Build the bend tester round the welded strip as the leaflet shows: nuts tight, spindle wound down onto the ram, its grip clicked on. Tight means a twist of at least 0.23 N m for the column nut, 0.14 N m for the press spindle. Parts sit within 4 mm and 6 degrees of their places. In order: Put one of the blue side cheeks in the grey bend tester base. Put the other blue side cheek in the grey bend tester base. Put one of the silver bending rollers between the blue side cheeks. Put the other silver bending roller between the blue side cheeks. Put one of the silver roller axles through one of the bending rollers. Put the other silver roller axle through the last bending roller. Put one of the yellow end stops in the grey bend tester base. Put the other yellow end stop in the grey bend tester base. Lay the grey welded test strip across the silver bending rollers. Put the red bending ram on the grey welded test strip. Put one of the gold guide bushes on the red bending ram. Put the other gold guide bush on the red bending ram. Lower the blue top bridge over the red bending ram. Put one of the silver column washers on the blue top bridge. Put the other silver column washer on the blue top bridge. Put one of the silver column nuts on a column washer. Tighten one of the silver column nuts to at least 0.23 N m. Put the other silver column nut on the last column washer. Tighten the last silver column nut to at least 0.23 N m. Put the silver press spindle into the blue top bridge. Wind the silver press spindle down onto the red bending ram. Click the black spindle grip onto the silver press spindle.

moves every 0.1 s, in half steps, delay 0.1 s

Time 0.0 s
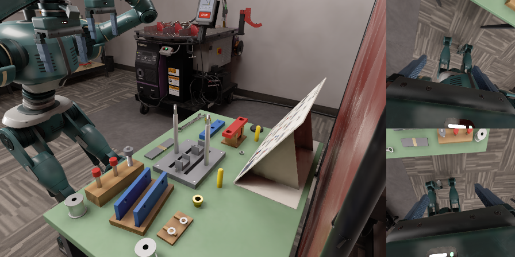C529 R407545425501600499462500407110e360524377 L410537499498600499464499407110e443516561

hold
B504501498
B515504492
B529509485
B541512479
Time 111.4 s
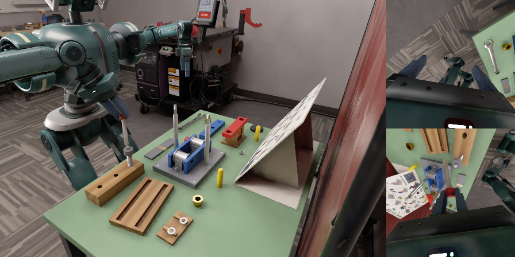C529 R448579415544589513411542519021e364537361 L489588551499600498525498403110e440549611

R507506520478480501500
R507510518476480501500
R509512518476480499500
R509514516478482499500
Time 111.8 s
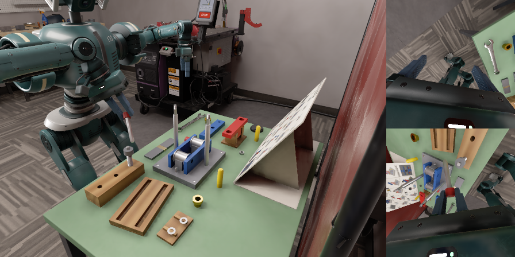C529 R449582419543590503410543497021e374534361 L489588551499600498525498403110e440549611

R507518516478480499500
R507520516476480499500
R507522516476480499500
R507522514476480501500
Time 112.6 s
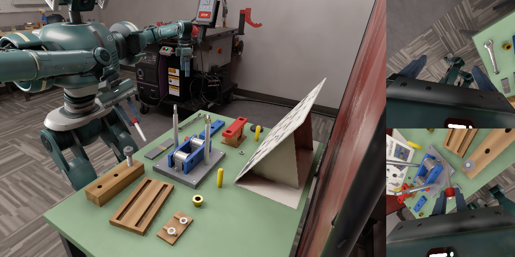C529 R452592426545588483417534456021e394531367 L489588551499600498525498403110e440549611

R507524514478480501500
R507524514476480499500
R507524514476480499500
R507522516476480501500
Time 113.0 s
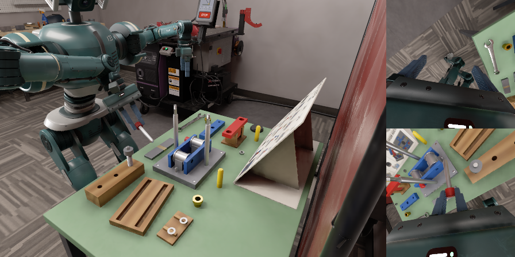C529 R454598428548584475426524438021e404531372 L489588551499600498525499403110e440549611

R509522516476482501500
R509524514476482499500
R509526514478480499500
R509532514480482499500
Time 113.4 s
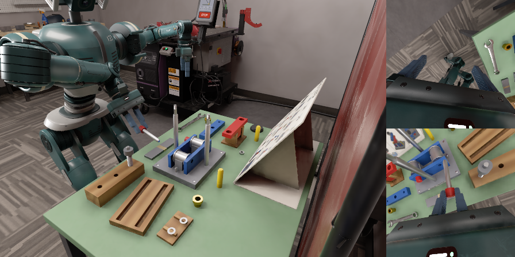C529 R455604431553579468436511424021e414532379 L489588551499600498525499403110e440549611

R510544508482486499500
R510552504484488501500
R512548499488490501500
R514536497492492498500
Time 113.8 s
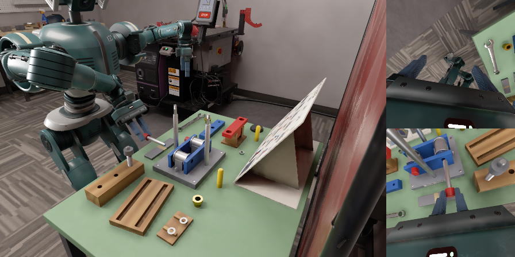C529 R458614433556574463445501417021e422538385 L489588551499600498525498403110e440549611

R514522493
R514510491
R510504492
R506502496
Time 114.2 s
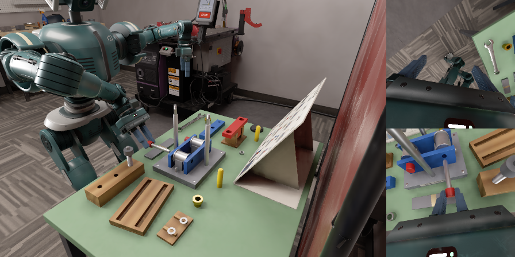C529 R461618431558573463447499415021e422540385 L489588551499600498525498403110e440549611

hold
hold
hold
R502500498
R504500498
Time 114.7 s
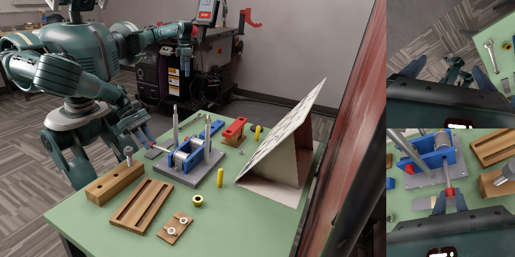C529 R461619431558573463447499415021e422540385 L489588551499600498525498403110e440549611

R504498496
R506498496
R508498496
R508500496
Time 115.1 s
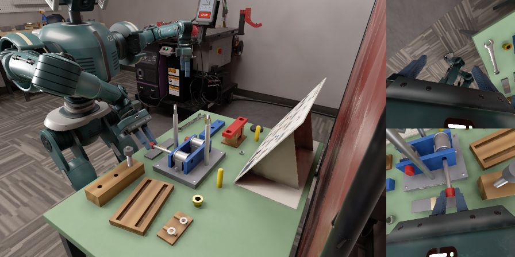C529 R463619430558573463447499415021e421539384 L489588551499600498525498403110e440549611

R508500496
R508498496
R506498496
R506500496
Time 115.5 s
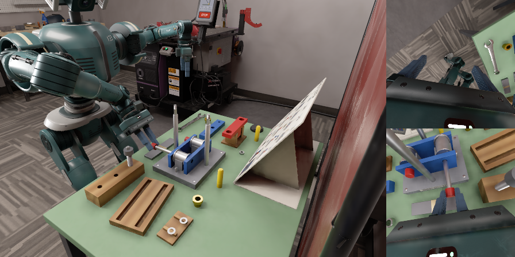C529 R464618429558573463447499415021e421539384 L489588551499600498525498403110e440549611

hold
R504498498
hold
R500500500
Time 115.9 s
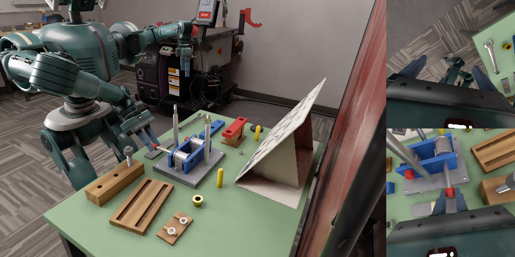C529 R465618428558573463447499415021e420539384 L489588551499600498525498403110e440549611

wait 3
R502500500
R504500498
R506498498
R506498496
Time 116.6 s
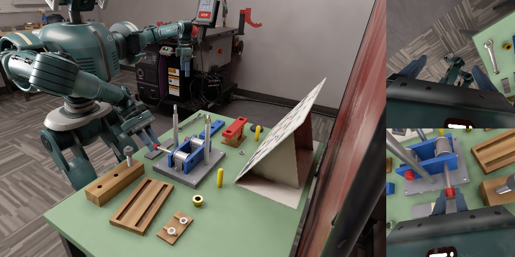C529 R466619428558573463447499415021e420539383 L489588551499600498525498403110e440549611

R506500496
R506500496
R506500496
hold
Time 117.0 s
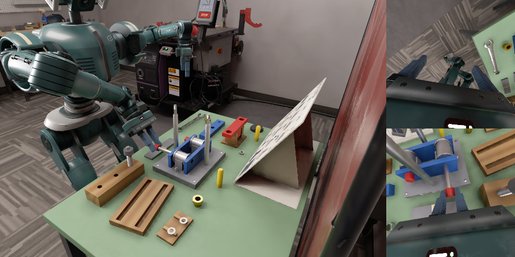C529 R467619427558573463447499415021e420539383 L489588551499600498525498403110e440549611

R502498498
hold
hold
R504500498
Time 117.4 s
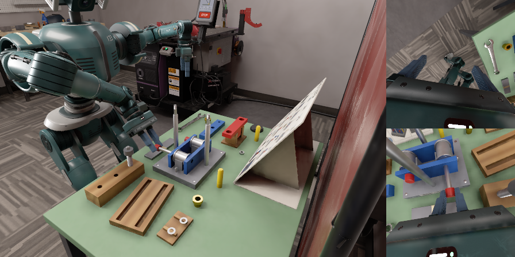C529 R467619427557573463447499415021e420538383 L489588551499600498525498403110e440549611

R508500496
R510500494
R512498491
R516498489
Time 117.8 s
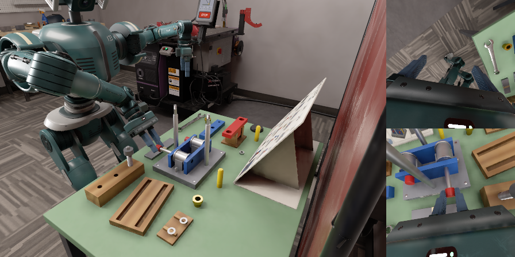C529 R469619426558573463447499415021e419538383 L489588551499600498525498403110e440549611

R518498489
R518500489
R518500489
R514500491
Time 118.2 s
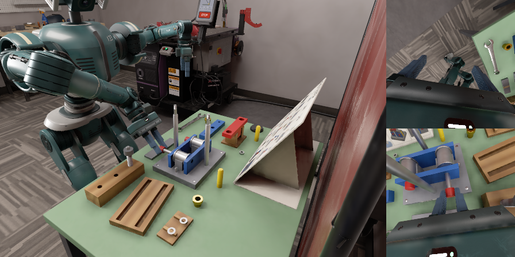C529 R472619424557573463447499415021e419538382 L489588551499600498525498403110e440549611

R514500491
R512500493
R508500496
hold
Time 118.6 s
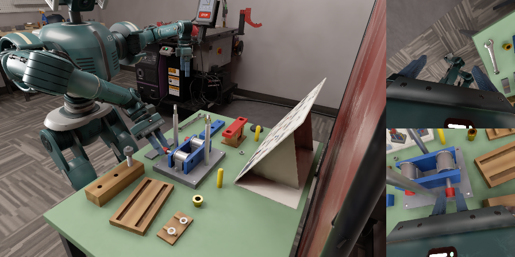C529 R475619422557573463447499415021e419537382 L489588551499600498525498403110e440549611

hold
R502500498
R504500498
R506500496
R508500496
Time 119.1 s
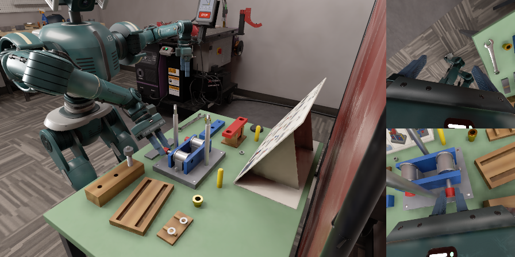C529 R475619422557573463447499415021e419537382 L489588551499600498525498403110e440549611

R508500494
R508500494
R508500494
R508500496
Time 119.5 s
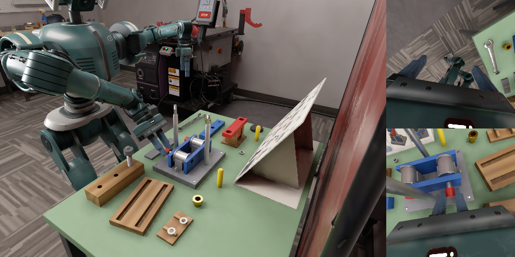C529 R477619421557573463447499415021e418537382 L489588551499600498525498403110e440549611

hold
R504500498
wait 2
R504500498
hold
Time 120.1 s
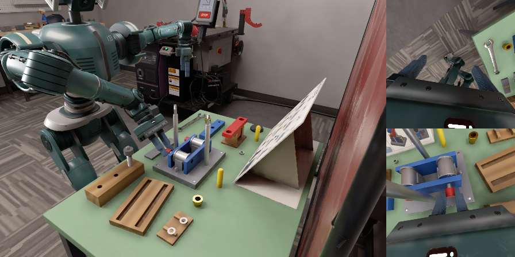C529 R478619420557573463447499415021e418537382 L489588551499600498525498403110e440549611

R506500496
R506500496
R508500494
R508500496
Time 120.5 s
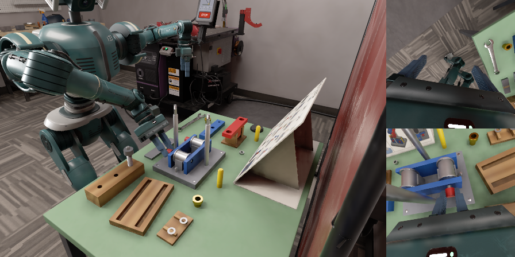C529 R479619420558573463447499415021e418537382 L489588551499600498525498403110e440549611

hold
R504500498
hold
hold
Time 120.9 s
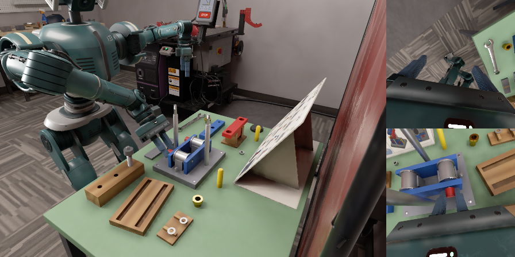C529 R479619419558573463447499415021e418537382 L489588551499600498525498403110e440549611

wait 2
R502500498
R504500498
hold
R504500498
R506500496
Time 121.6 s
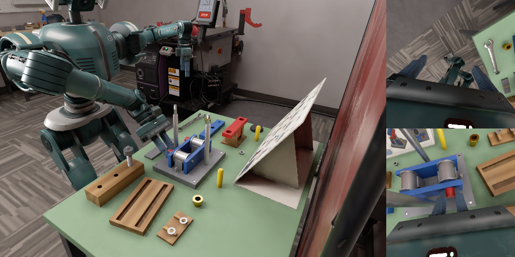C529 R480619419558573463447499415021e418537382 L489588551499600498525498403110e440549611

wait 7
R502500498
R500500500
hold
hold
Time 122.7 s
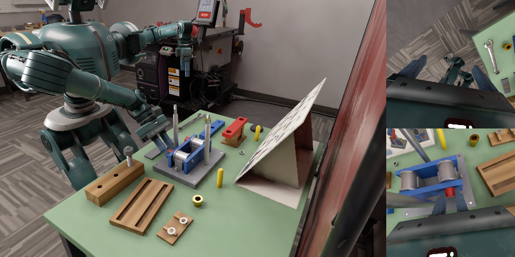C529 R480618419557573463447499415021e418537381 L489588551499600498525498403110e440549611

R500500500500500500514
R500500500500500500510
hold
hold
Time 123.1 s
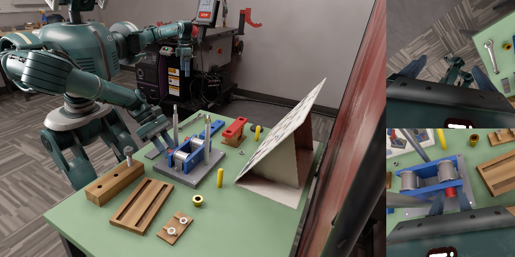C529 R480618419557573463447499415031e418537381 L489588551499600498525498403110e440549611

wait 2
R492494502
R480486507
R469474515
R465466518500500500504
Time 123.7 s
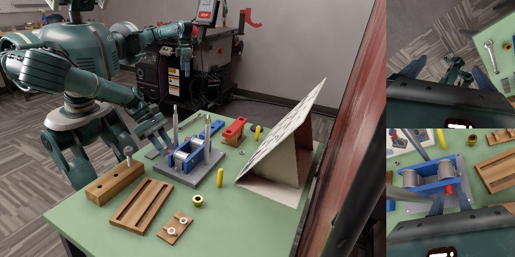C529 R476615420558573463447499415031e417535381 L489588551499600498525498403110e440549611

R466464512504500508500e486464497
R476466503509500516497
R486470495513500521500
R493474488517500527500
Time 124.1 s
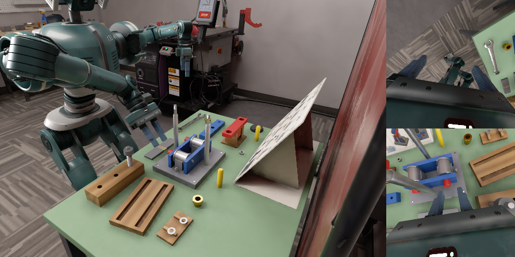C529 R470608422550581468447499415032e412528379 L489588551499600498525498403110e440549611

R497476484517500529500
R499474484517500529500
R499474484519502529500
R497474486519502529505
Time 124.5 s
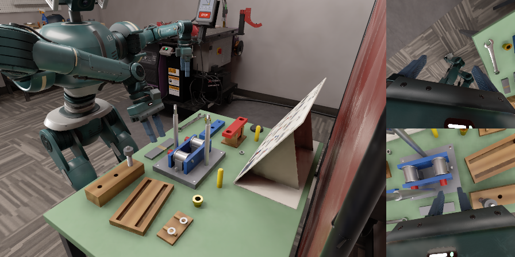C529 R469601418530593480447499415032e406524376 L489588551499600498525498403110e440549611

R497474486517500529500
R497474486517500527500
R496478490517500523497
R496482492513500519500
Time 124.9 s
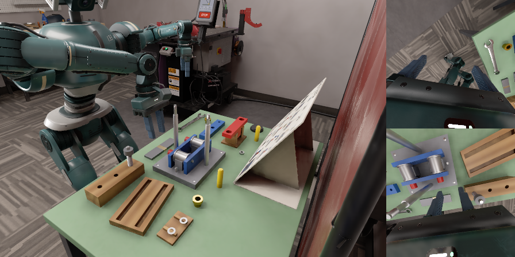C529 R469595416510599493447500415034e405524375 L489588551499600498525498403110e440549611

R498486492509500514500
R500492494506500510500
R500494496504500506500
R500496498502500504500
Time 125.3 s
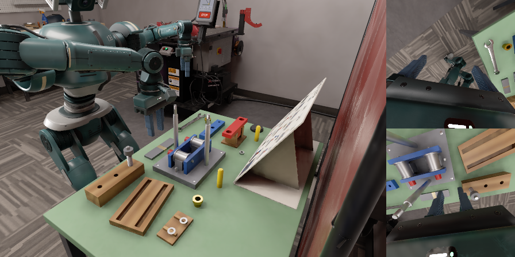C529 R468593414502600499447500415034e405525375 L489588551499600498525498403110e440549611

hold
hold
hold
B504500500
B516500500
